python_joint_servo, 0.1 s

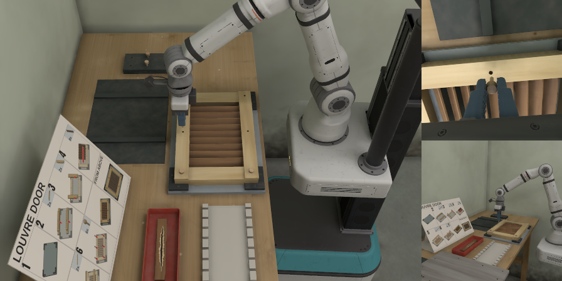R joints -14 16 110 0 55 11, 514 110 88, 0 0 -100, 5 -100 0, 13. Torso joints 380. Base. Camera 374 1135 1175, 3 -66 -75, -100 -5 0
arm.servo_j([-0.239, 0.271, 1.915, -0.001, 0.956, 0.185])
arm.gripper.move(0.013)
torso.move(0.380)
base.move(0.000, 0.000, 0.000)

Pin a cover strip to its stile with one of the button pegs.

arm.servo_j([-0.243, 0.279, 1.928, 0.001, 0.934, 0.188])
arm.gripper.move(0.000)
